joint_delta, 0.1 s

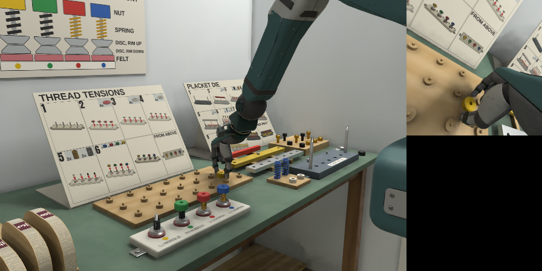R joints 14 56 91 -5 0, 690 -146 28, 2 0 -100, 97 -25 2, 23, tips 15 21 124, 15 74 125, 6 43 74. Torso joints 666. Camera -17 574 341, 72 -66 -20, -68 -74 0

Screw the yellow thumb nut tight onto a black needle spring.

R500499501499500498t500502500i500498500m500500500
